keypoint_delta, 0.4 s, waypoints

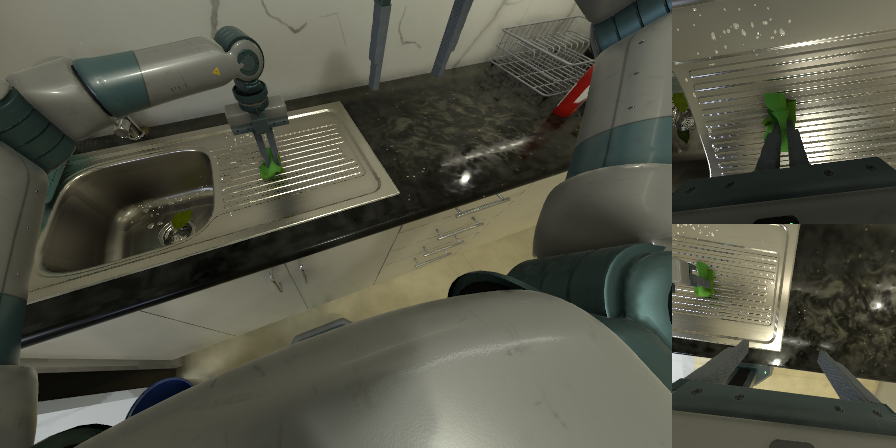R 137 216 470, 0 100 0, 94 0 34, 128. L -179 446 480, -1 100 0, 94 1 35, 12. Camera 461, 0 85 53, 100 0 0

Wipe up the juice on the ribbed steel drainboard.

R500500500 L538504513495500498506500502
